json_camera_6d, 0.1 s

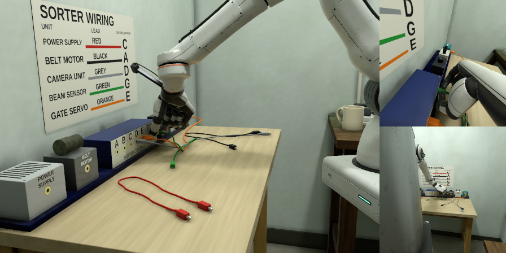R -104 27 1170, -35 87 34, 35 -21 91, 0, tips 25 51 154, 26 79 157, 9 64 89, -14 61 79, -31 60 72. Base. Camera 303, -3 -98 -20
{"arm": {"position": [-0.104, 0.027, 1.170], "rotation": [-0.867, -0.441, 0.231, 0.352, -0.214, 0.911], "gripper": 0.000, "thumb": [0.025, 0.051, 0.154], "index": [0.026, 0.079, 0.157], "middle": [0.009, 0.064, 0.089], "ring": [-0.014, 0.061, 0.079], "little": [-0.031, 0.060, 0.072]}, "base": [0.000, 0.000, 0.000]}

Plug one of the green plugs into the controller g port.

{"arm": {"position": [-0.110, 0.027, 1.170], "rotation": [-0.856, -0.447, 0.260, 0.384, -0.213, 0.898], "gripper": 0.000, "thumb": [0.030, 0.072, 0.143], "index": [0.030, 0.060, 0.146], "middle": [0.009, 0.064, 0.089], "ring": [-0.014, 0.061, 0.079], "little": [-0.031, 0.060, 0.072]}, "base": [0.000, 0.000, 0.000]}
